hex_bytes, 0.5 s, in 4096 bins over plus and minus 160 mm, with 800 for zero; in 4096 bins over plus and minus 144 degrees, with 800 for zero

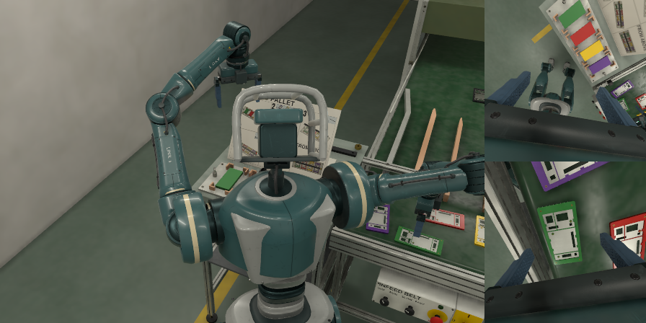R 569 1040 1033, 2 100 -1, 43 0 90, 110. L -21 666 1189, 0 100 0, 96 0 27, 110. Base. Camera 1121, -1 60 80, 100 1 0

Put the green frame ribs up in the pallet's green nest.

8117828937FF80F81D000800800800800800800000800800800
